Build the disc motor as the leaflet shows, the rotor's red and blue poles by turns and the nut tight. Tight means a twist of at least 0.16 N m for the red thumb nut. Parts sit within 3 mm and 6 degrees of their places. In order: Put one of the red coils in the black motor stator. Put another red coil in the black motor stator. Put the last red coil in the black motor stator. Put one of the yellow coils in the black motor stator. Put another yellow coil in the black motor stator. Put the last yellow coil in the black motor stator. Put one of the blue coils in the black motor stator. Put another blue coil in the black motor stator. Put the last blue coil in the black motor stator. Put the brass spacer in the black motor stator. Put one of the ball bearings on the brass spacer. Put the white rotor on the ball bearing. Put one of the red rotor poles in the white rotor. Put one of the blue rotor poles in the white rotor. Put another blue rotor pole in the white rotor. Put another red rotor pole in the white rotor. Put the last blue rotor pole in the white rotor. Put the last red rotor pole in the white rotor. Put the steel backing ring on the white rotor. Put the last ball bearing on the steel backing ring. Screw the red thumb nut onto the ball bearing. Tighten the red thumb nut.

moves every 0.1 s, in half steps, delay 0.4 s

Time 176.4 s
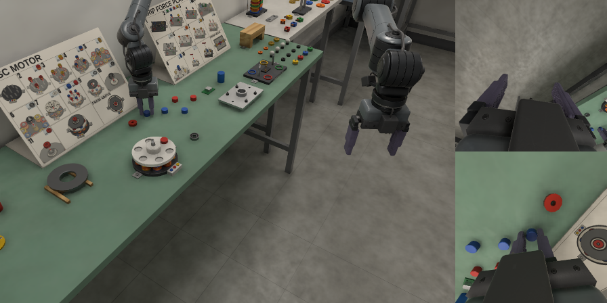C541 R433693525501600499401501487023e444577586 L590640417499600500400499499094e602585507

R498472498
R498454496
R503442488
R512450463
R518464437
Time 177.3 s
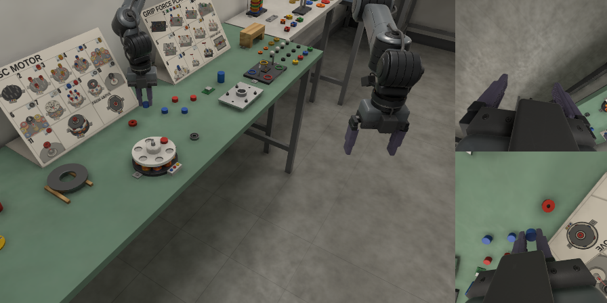C541 R435679517501600499401501487023e443576586 L590640417499600500400499499094e602585507

R519496421
R519498419
R519500421
R517500427
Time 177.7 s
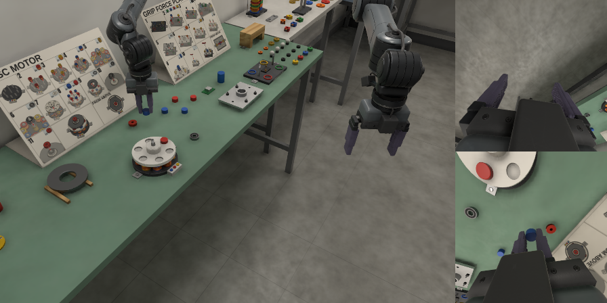C541 R439676498501600499401501487023e444583572 L590640417499600499400499499094e602585507

R514506439
R509512453
R504520474
R499522490
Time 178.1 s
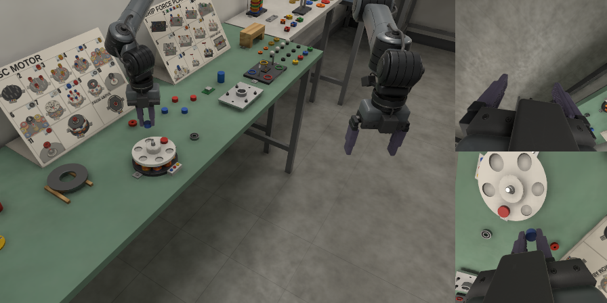C541 R443676481501600499401501487023e447587556 L591640417499600499400499499094e602585507

R498516500
hold
hold
hold
